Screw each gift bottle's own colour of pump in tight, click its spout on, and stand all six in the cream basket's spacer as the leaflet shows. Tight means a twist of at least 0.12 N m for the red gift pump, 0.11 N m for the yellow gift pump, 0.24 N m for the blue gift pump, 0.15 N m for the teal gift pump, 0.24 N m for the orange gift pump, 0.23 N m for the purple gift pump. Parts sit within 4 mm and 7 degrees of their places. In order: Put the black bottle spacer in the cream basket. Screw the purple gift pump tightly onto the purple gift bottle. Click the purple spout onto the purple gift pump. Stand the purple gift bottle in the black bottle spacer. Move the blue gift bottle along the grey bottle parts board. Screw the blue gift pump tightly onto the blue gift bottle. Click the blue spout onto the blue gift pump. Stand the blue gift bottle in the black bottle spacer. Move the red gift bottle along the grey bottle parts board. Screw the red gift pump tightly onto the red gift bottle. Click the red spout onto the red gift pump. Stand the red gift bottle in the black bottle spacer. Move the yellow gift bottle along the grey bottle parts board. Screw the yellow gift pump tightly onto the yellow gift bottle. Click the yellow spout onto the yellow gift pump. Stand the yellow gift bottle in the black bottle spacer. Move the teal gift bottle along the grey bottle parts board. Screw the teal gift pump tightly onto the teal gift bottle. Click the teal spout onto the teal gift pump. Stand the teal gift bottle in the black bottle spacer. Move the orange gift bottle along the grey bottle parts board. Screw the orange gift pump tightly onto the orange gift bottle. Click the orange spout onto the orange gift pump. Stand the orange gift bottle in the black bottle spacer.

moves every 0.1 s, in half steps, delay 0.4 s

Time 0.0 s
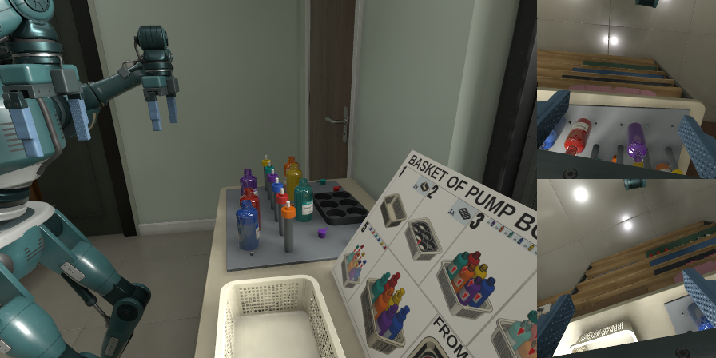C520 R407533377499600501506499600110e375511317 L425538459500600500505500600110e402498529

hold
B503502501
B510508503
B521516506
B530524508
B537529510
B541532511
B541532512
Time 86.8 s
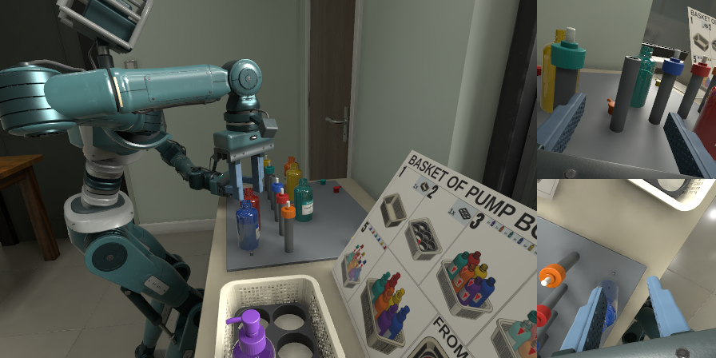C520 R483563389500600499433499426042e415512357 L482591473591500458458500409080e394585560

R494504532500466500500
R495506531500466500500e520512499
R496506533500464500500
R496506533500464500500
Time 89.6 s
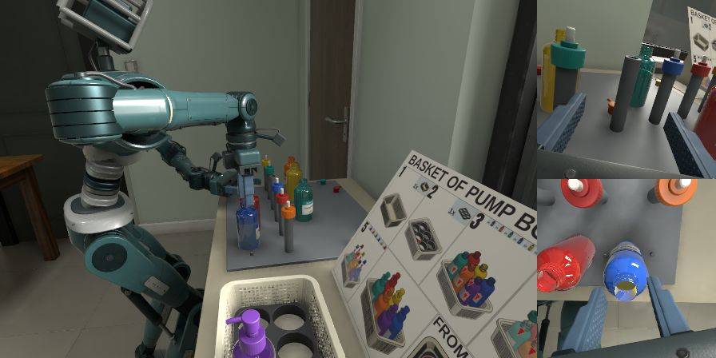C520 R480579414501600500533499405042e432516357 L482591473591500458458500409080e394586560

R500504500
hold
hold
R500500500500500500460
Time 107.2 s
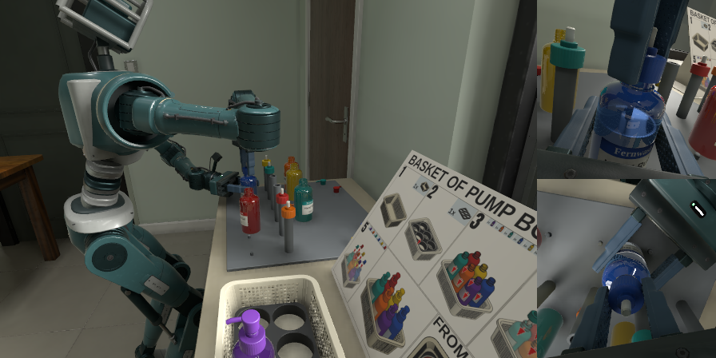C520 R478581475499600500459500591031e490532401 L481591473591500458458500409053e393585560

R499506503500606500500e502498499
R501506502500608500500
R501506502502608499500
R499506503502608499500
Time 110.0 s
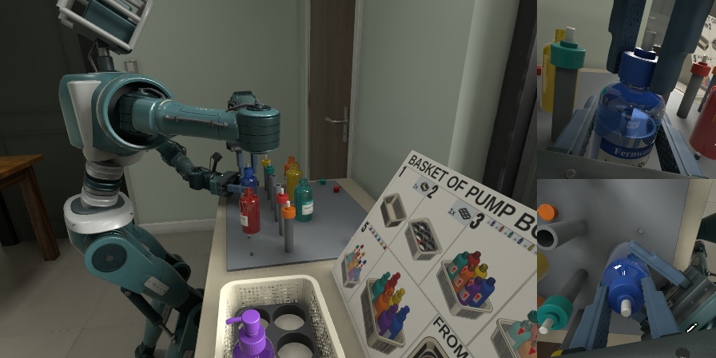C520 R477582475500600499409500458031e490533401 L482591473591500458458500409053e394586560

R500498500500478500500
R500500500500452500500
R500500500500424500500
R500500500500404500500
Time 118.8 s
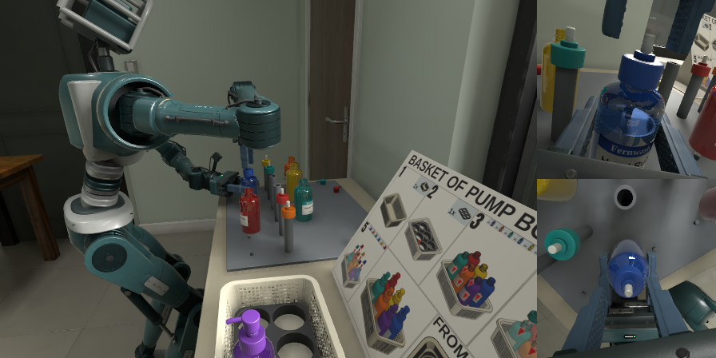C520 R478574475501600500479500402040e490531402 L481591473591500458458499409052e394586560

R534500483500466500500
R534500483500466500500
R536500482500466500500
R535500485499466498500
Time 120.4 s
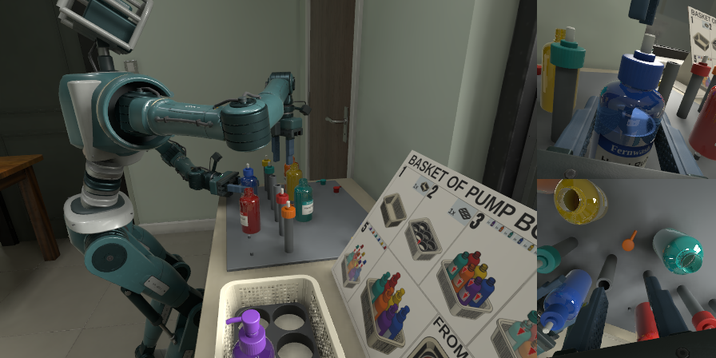C520 R505569461500600500573500431040e485529391 L481591473591500458458500409052e394586560

R535500485500466500500
R536500482500466500500
R538504477500464500500
R538510473500464500500
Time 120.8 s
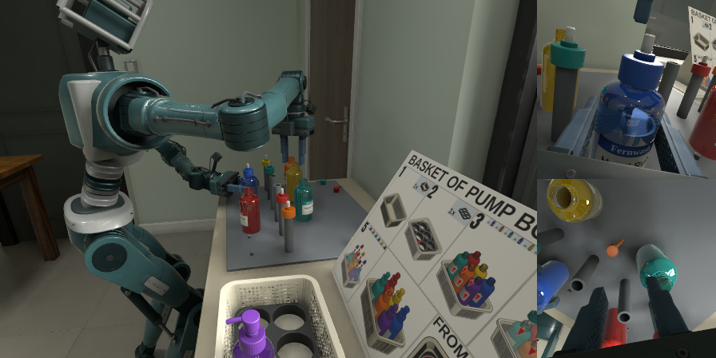C520 R512569458501600500586499450040e484528390 L481591473591500458458500409052e394586560

R538512473499466498500
R539514474499466498500
R537514475500466500500
R537514475500466500500
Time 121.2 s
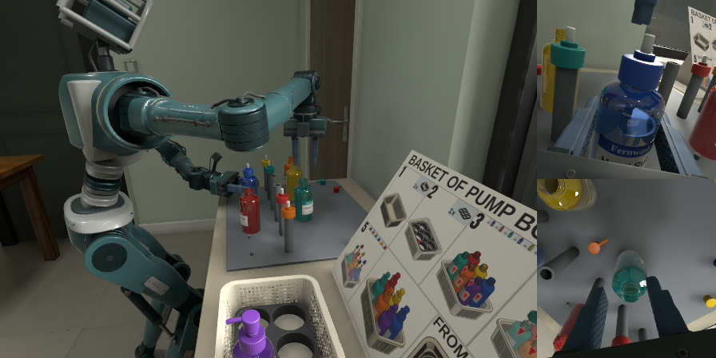C520 R521570453500600500597500477040e484528390 L481591473591500458458499409052e394586560

R537512475502466499500
R537512475500466500500
R536514473500466500500
R537516475499464498500
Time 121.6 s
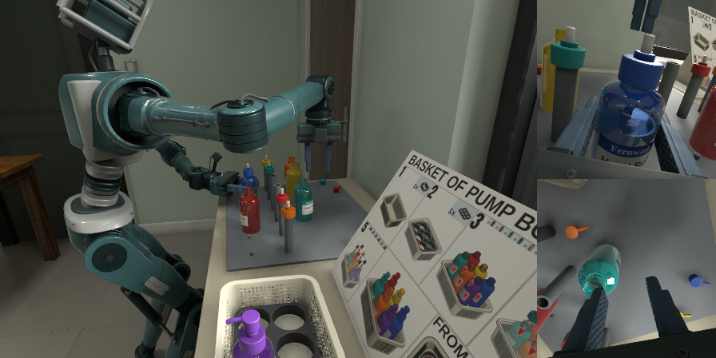C520 R529573447500600500600500502040e483529389 L481591473591500458458500409052e394586560

R539514474499464498500
R537512475500466500500
R538514473500466500500
R537514471500466500500
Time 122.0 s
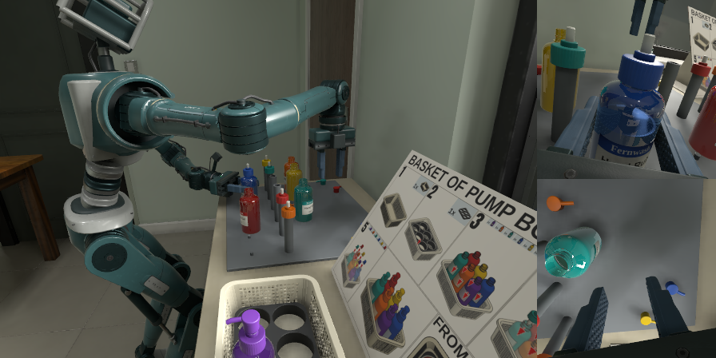C520 R537576442500600501596500527040e484530390 L481591473591500458458499409052e394586560

R538514473500466500500
R539514474499466498500
R539514474499464498500
R535516476500466500500
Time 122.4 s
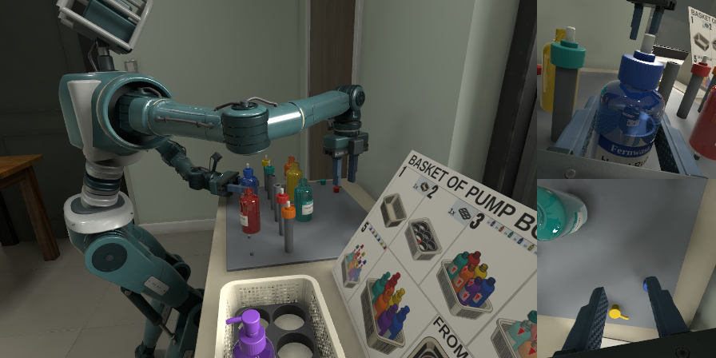C520 R545579436500600501586500551040e485530391 L481591473591500458458500409052e394586560

R531530481500470500500
R523548484500474500500
R512558492499480498500
R503560496499488498500
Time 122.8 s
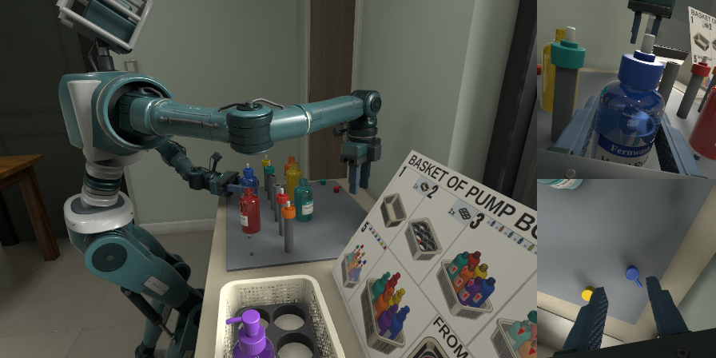C520 R552581431500600501573500569040e487531394 L481591473591500458458500409052e394586560

R499552498500492500500
R498544501502494499500
R498532501502496499500
R498524501500498500500
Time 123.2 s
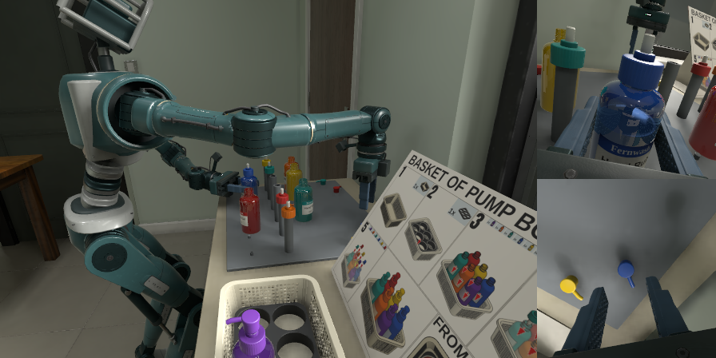C520 R557592428500600501557500582040e488534397 L481591473591500458458500409052e394586560

hold
R500504500
hold
hold
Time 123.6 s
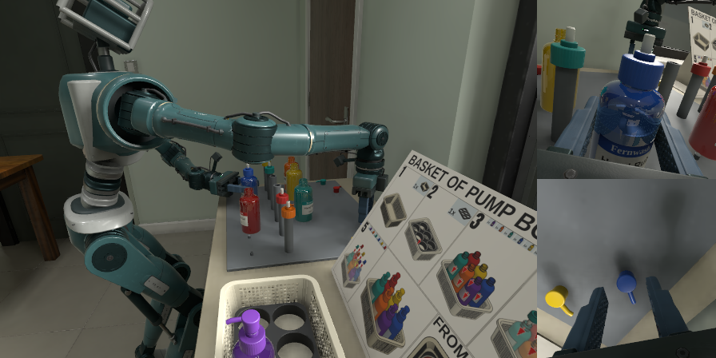C520 R556600428500600501554499584040e488537397 L481591473591500458458500409052e394586560

R502504499500496500500
R502508499500494500500
R502512499500490500500
R502516499500488500500e502498504
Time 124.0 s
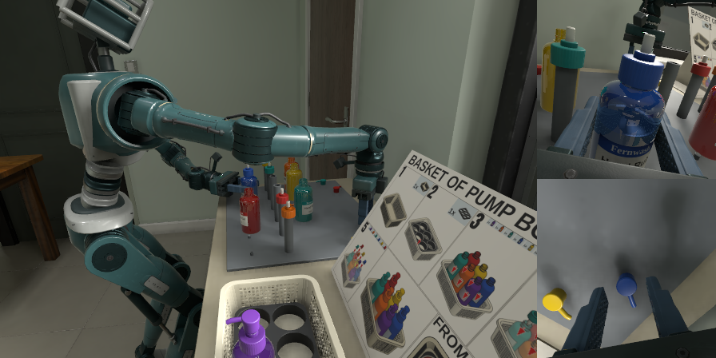C520 R556602428500600501554499584040e488537398 L481591473591500458458500409052e394586560

R502518499500492500500
R502518499500496500500
R500516500
R498514501500498500500
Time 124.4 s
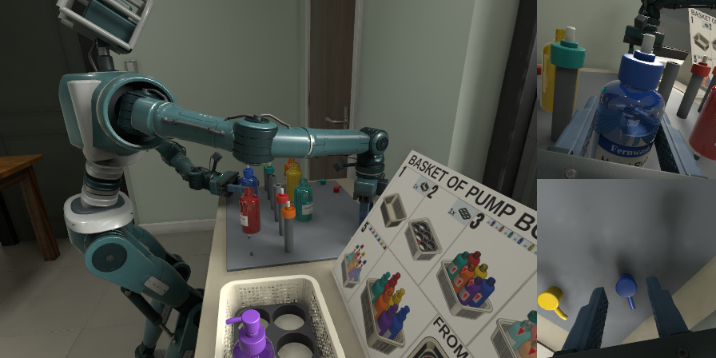C520 R557604428500600501549499587040e488538398 L481591473591500458458500409052e394586560

R498510501
R500508500
hold
hold
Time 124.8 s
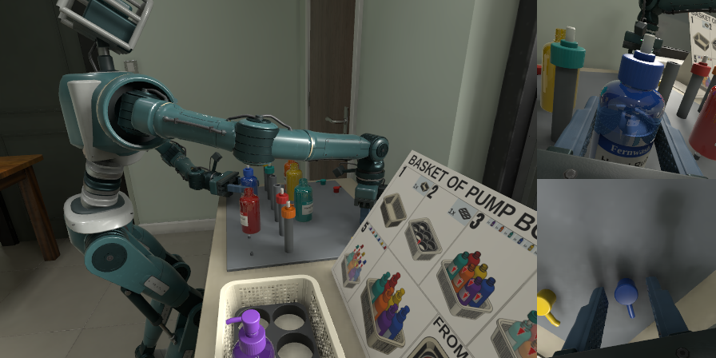C520 R557607428499600501546499589040e488538399 L481591473591500458458500409052e394586560

hold
hold
hold
R500502500500500500460
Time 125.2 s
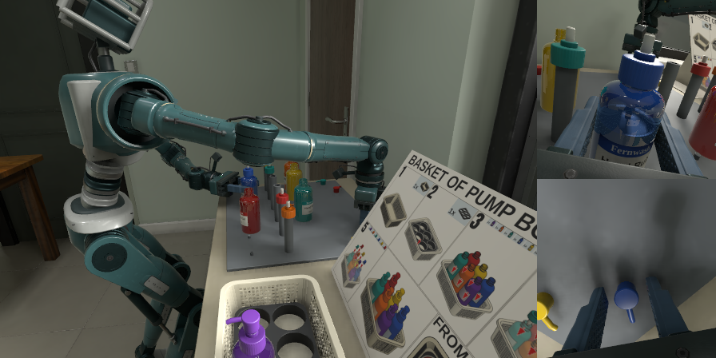C520 R557608428500600501546499589040e488539399 L481591473591500458458500409052e394586560

hold
hold
hold
hold
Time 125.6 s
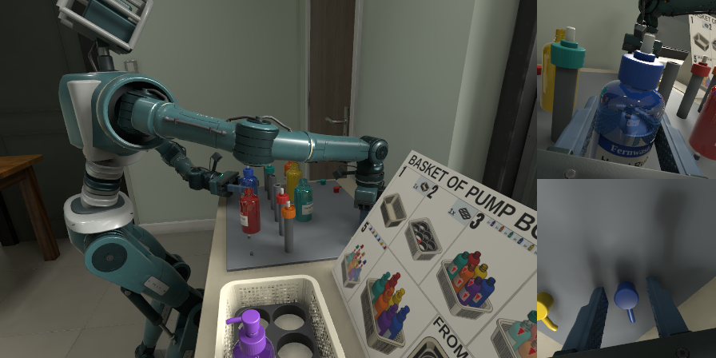C520 R557608428500600501546499589040e488539399 L481591473591500458458500409052e394586560

hold
hold
hold
R500488500
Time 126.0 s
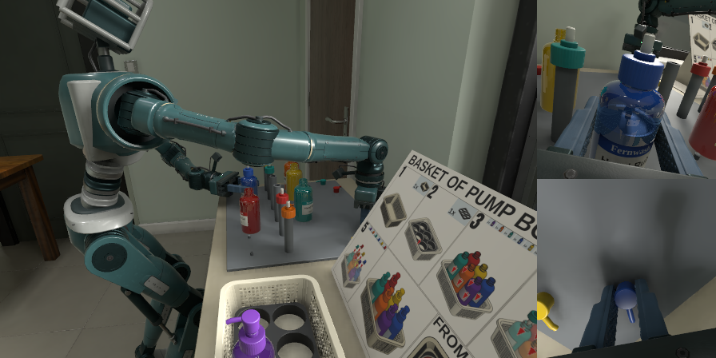C520 R557608428500600501546499589019e488539399 L481591473591500458458500409052e394586560

R500474500
R500454500500502500500
R500440500500506500500
R500434500500516500500
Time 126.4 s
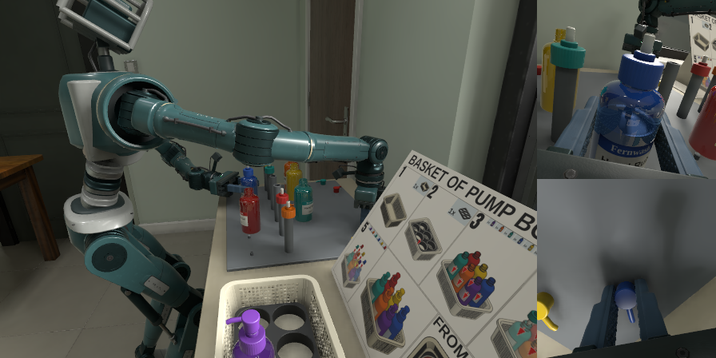C520 R557608428500600501546499589019e488539399 L481591473591500458458500409052e394586560

R498434501500526500500
R496436502500532500500
R495436503500534500500
R493436504500536500500
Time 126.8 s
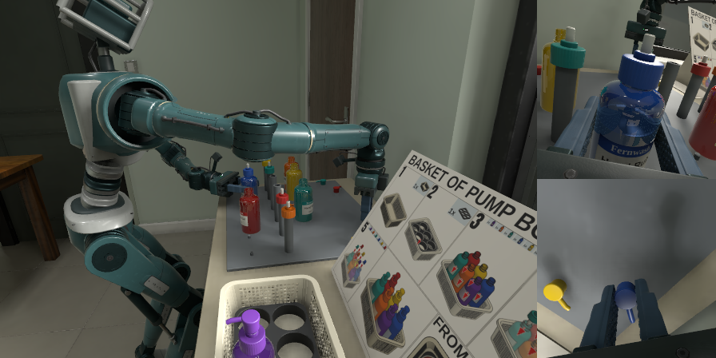C520 R557598428500600501549499587019e488536398 L481591473591500458458499409052e394586560

R492438506500536500500
R484452512500536500500
R475468517501534502500
R468480520501534502500
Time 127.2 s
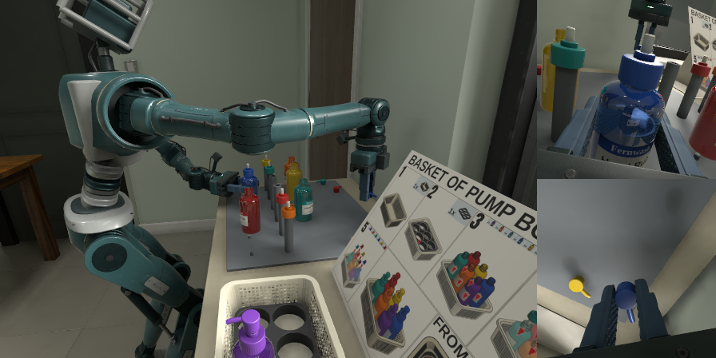C520 R556584428500600501568499574019e488532396 L482591473591500458458500409052e394586560

R464488522498534501500
R463492525498536501500
R461492526500536500500
R463492525503534501500
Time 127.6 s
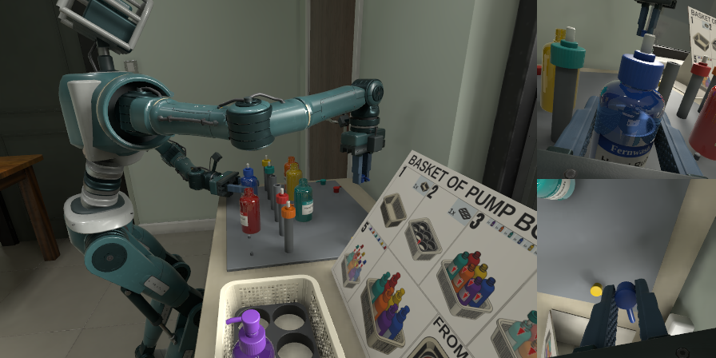C520 R552574431500600501585499553019e487529394 L482591473591500458458500409052e394586560

R463492525501534502500
R463492525500536500500
R461494526500536500500
R460492524501536502500
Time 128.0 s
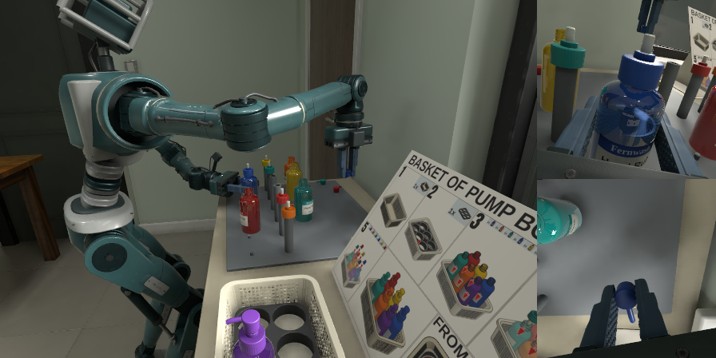C520 R544572436501600500596499530019e485529391 L482591473591500458458500409052e394586560

R460492522501536502500
R458490523500534500500
R458490523500534500500
R460490524500536500500
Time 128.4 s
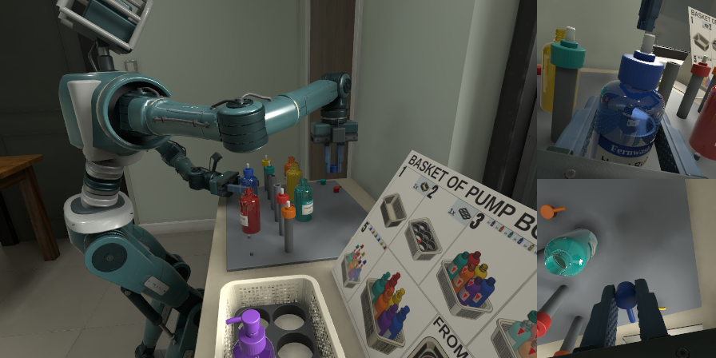C520 R536571441501600500600499504019e484529389 L482591473591500458458500409052e394586560

R461492526500536500500
R461492526501536502500
R463492525501534502500e503492501
R463494525500534500500
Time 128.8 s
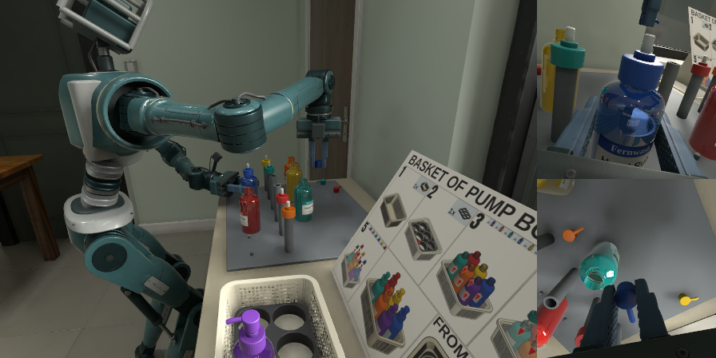C520 R527569446501600500598499478019e482528388 L482591473591500458458500409052e394586560

R464496522500536500500
R463498520500536500500
R461498521501536502500
R461498521501534502500
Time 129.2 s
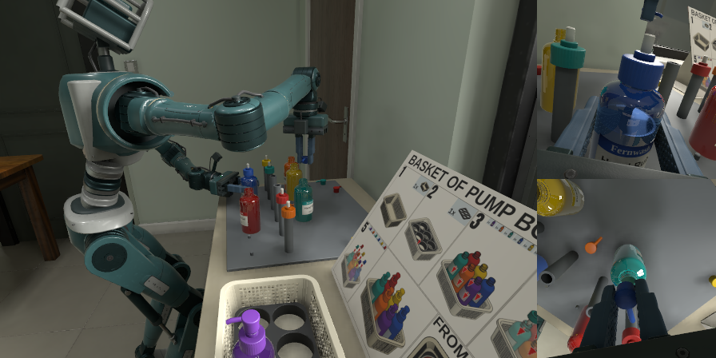C520 R519567452501600500588499453019e483528388 L482591473591500458458500409052e394586560

R463498520500534500500
R462498523500536500500
R462498523500536500500
R463498520500534500500
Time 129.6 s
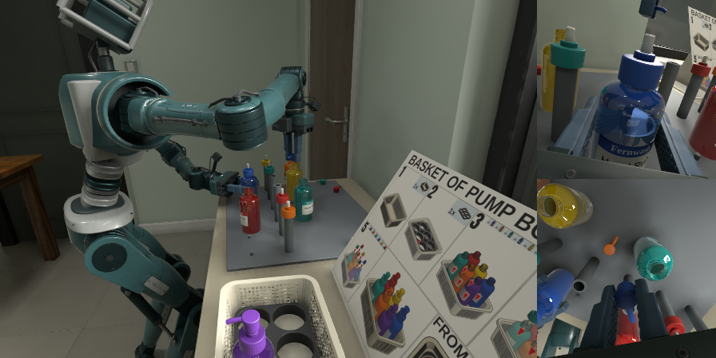C520 R512567456501600500575499434019e483527388 L482591473591500458458500409052e394586560

R462498519500534500500
R462498519501536502500
R461498519501536502500
R461498521500534500500
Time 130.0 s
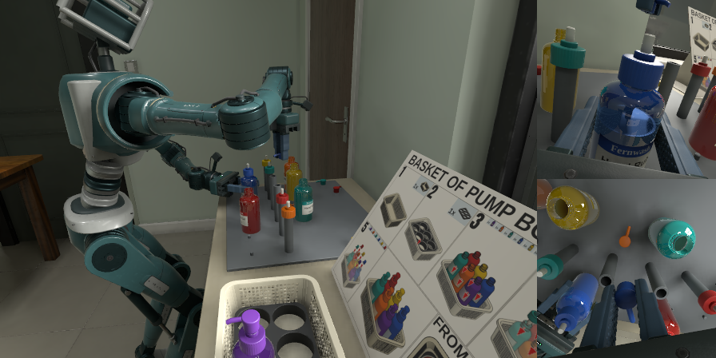C520 R502566461501600500553499415019e484528390 L482591473591500458458499409052e394586560

R464500522500534500500
R462498523500536500500
R462498523501536502500
R463498520501534502500
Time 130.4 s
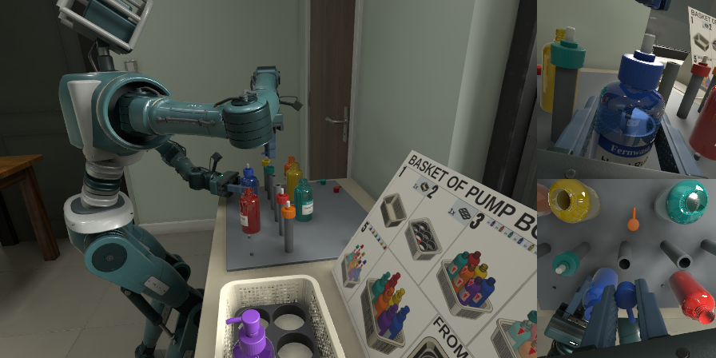C520 R494566465501600500529500404019e486528392 L482591473591500458458500409052e394586560

R466500517498532501500e511492519
R468504516500528500500
R474508515500524500500
R477518511500520500500
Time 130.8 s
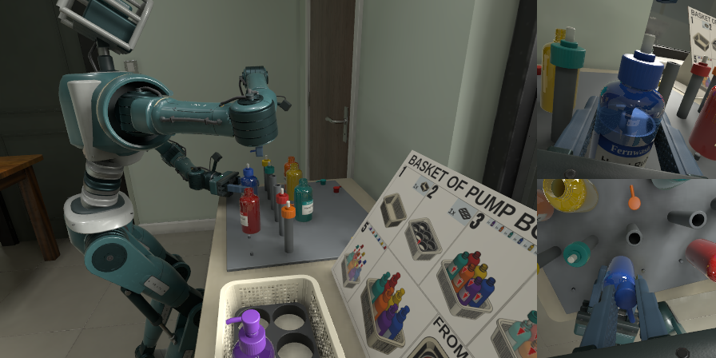C520 R486565470501600500504500400019e488528397 L482591473591500458458500409052e394586560

R482524509500516500500
R485526505501512502500
R490520503501508502500
R496512502500504500500
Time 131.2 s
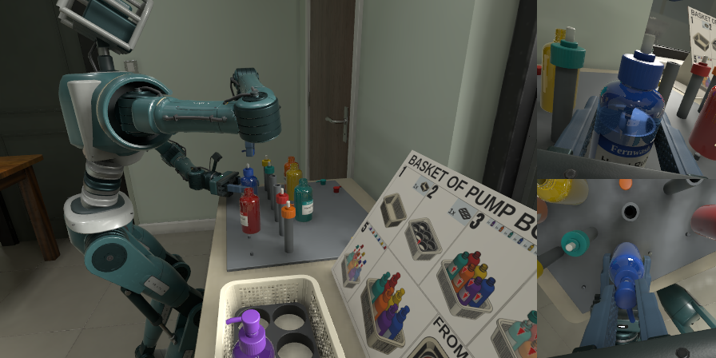C520 R480566473501600499486499401019e490527401 L482591473591500458458500409052e394586560

R498504501
hold
hold
R502500499500496500500
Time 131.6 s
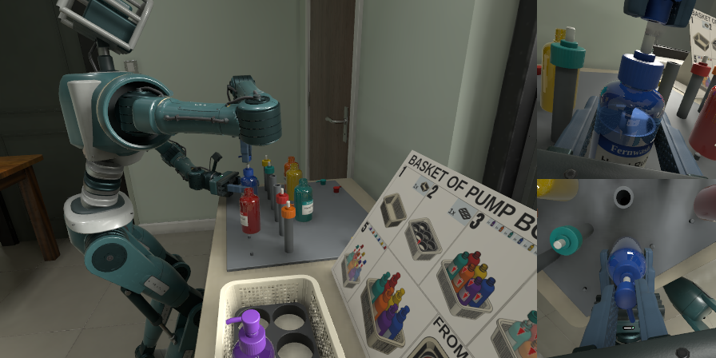C520 R477571475500600499476499403019e491529402 L482591473591500458458500409052e394586560

R501502497500490500500
R501506497
R500506500
R500506500
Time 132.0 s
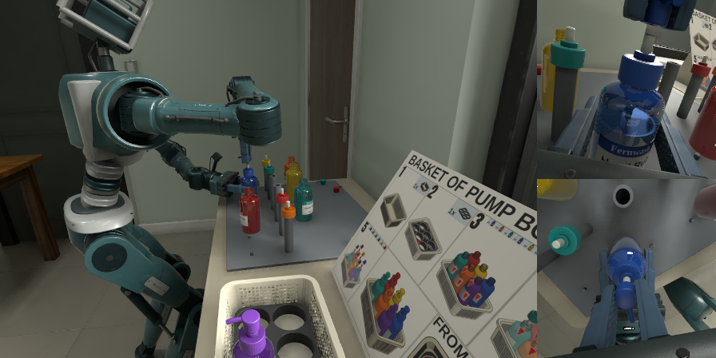C520 R477571475500600499476499403019e491529402 L482591473591500458458500409052e394586560

R500508500
R500510500
R500510500
R500510500
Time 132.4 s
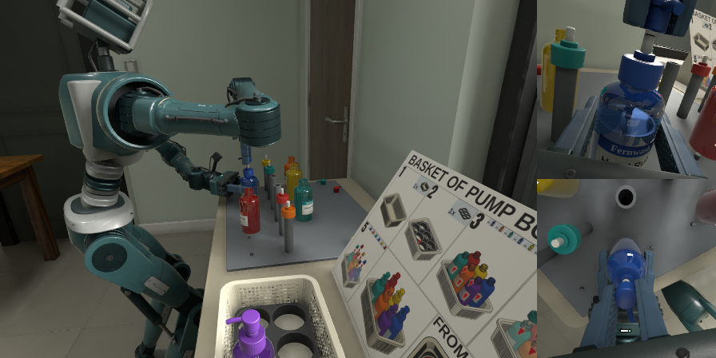C520 R477572474500600499480499402019e491529402 L482591473591500458458500409052e394586560

R500510500
R500508500
R500508500
R500508500
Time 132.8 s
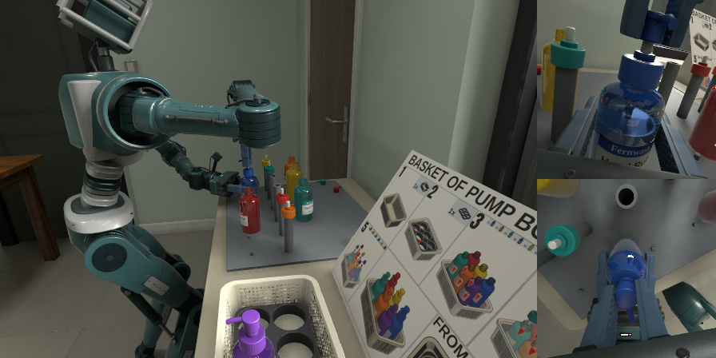C520 R477574475500600499480499402019e490530402 L482591473591500458458500409052e394586560

R498508501
hold
hold
R500504500
